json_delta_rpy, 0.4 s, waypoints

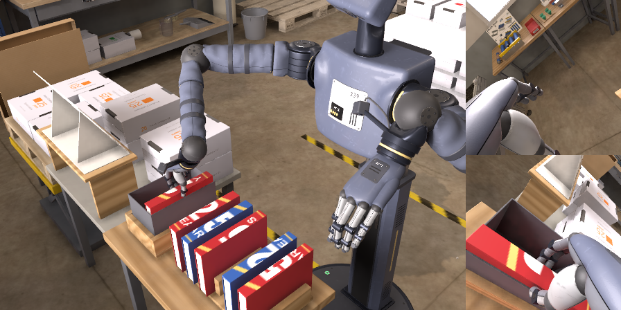R 505 -325 172, 0 4 -100, 4 -100 -4, 34, tips 15 24 124, 24 72 125, 7 72 125, -11 43 56, -22 42 51. L 512 373 525, 0 0 -100, -100 0 0, 96, tips 15 12 123, 21 -106 124, 4 -106 125, -13 -107 122, -28 -104 102. Camera 1057 779 1142, -47 -67 -57, -80 60 -6

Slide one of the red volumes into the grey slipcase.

{"right": {"position": {"x": -1.6, "y": 0.9, "z": 9.4}, "rotation": {"roll": -0.8, "pitch": 0.3, "yaw": 0.1}, "grip": 0.44, "thumb": {"thumb_x": -0.1, "thumb_y": -5.0, "thumb_z": 0.0}, "index": {"index_x": 0.0, "index_y": 3.1, "index_z": 0.0}, "middle": {"middle_x": -1.0, "middle_y": 3.1, "middle_z": 0.1}, "ring": {"ring_x": 0.1, "ring_y": -2.6, "ring_z": 7.6}, "little": {"little_x": 1.2, "little_y": -2.5, "little_z": 5.4}}, "left": {"position": {"x": 0.0, "y": 0.3, "z": 0.1}}}
